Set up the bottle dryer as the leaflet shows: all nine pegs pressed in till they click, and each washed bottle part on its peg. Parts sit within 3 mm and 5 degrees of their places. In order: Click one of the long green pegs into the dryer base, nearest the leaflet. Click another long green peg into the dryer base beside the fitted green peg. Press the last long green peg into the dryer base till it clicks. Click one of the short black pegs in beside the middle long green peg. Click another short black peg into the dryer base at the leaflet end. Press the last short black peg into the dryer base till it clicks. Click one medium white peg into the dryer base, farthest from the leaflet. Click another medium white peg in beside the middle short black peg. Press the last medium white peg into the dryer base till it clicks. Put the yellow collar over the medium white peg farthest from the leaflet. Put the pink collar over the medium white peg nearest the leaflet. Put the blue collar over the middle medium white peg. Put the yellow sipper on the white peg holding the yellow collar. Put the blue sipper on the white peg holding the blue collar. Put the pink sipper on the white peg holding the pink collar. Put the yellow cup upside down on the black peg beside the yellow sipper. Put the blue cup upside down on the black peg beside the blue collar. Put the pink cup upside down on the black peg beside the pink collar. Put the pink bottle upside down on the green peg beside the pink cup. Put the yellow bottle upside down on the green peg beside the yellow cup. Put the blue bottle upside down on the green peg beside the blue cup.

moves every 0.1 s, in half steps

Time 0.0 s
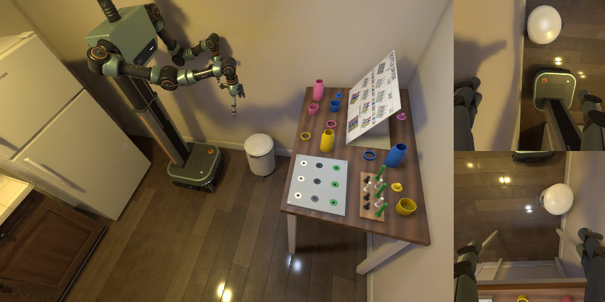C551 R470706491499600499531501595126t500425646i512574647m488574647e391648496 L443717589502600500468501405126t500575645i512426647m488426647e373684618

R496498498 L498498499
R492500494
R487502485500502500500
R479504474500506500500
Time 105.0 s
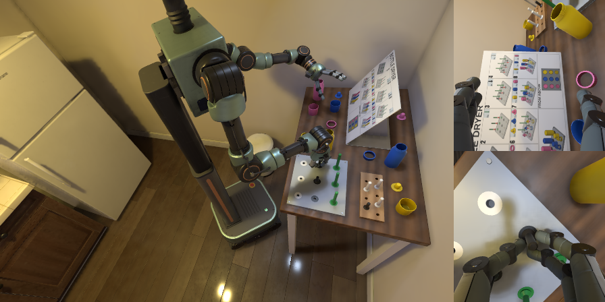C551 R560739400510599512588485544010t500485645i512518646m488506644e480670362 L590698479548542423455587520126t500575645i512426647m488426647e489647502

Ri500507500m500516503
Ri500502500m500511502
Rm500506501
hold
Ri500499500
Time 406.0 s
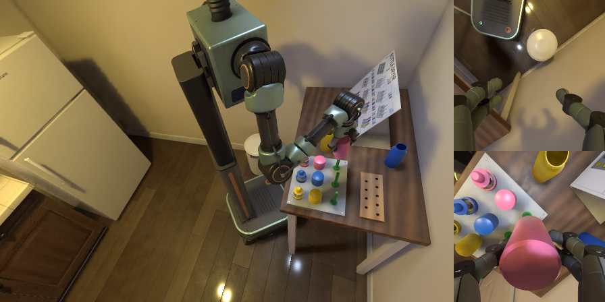C551 R577702394506600502589494545048t500467645i512533647m488532646e506667355 L510708538499600498451501587073t500545646i512455647m488455647e431645541

R506526501497500507500
R506526501497500507500
R504526502498500508500
R502526501499500506500
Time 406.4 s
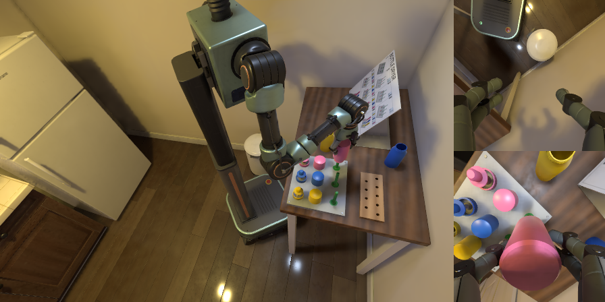C551 R578707395500600500589500545048t500467645i512533647m488532646e508669360 L510708538499600498451501587073t500545646i512455647m488455647e431645541

R501526498498500504500
R499526497
R498526499
R496528498
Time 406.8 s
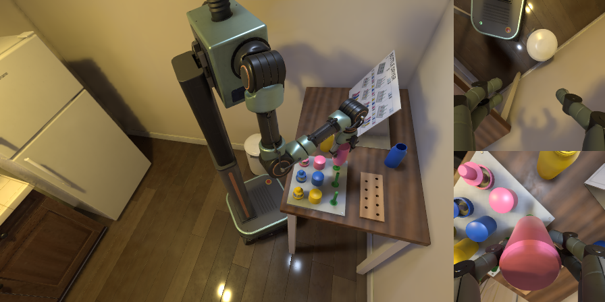C551 R579714395498600500589502545048t500467645i512533647m488532646e507669362 L510708538499600498451501587073t500545646i512455647m488455647e431645541

R498530499
R498528499
R498524499
R497518496
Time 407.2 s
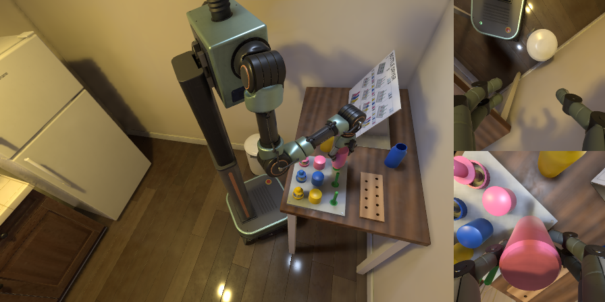C551 R578720395498600500589502545048t500467645i512533647m488532646e506670364 L510708538499600498451501587073t500545646i512455647m488455647e431645541

R497514496
R499512497
hold
hold
